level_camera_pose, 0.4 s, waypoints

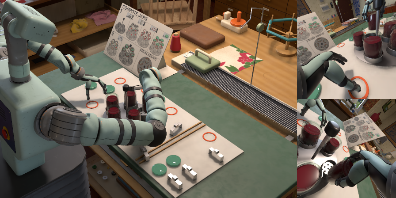R -15 1074 1438, 0 100 -1, 2 1 100, 50, tips 13 7 105, 18 70 105, 3 70 105. L -256 1140 1568, 20 91 -37, -87 0 -49, 74, tips 13 4 105, 18 -83 106, 3 -83 105. Base. Camera 1195, -1 60 80, 100 1 0
R496768609500600499502501600050t500500500i500500500m500500500 L436785642520591463413500451074t500500500i500500500m500500500 B500500500

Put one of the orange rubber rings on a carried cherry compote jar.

R491769616500600500497500600036t501529495i499481497m501490498
